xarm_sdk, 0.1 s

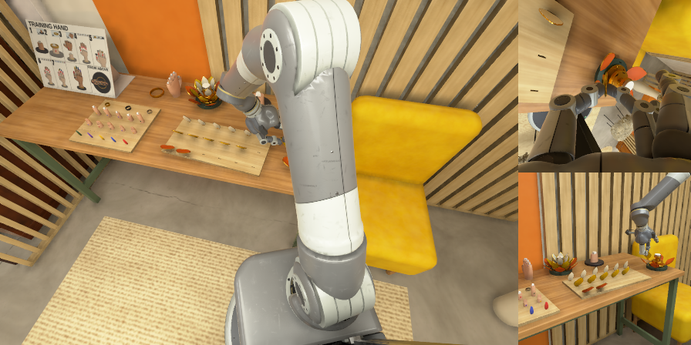R 570 -35 128, -3 -55 -84, -5 -84 55, 0, tips 0 -11 175, 30 95 177, 0 9 177, -30 101 174. Base. Head -10 56. Camera 10 145 771, 55 -10 -83, -17 -98 0
arm.set_servo_cartesian([569.8, -35.2, 128.1, 146.9, -0.2, -3.0])
arm.set_gripper_position(0)
arm.move_thumb(0.0, -10.7, 175.1)
arm.move_index(30.3, 94.6, 176.6)
arm.move_middle(0.0, 9.5, 177.2)
arm.move_ring(-30.3, 100.7, 174.1)
base.move(0.0, 0.0, 0.0)
head.move(-10.0, 55.9)

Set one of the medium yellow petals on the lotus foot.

arm.set_servo_cartesian([564.9, -60.7, 122.1, 146.9, -0.2, -19.0])
arm.move_thumb(0.0, -3.4, 171.9)
arm.move_index(30.3, 94.5, 176.6)
arm.move_middle(0.0, -3.0, 171.6)
arm.move_ring(-30.3, 98.8, 175.0)
head.move(-10.1, 55.9)
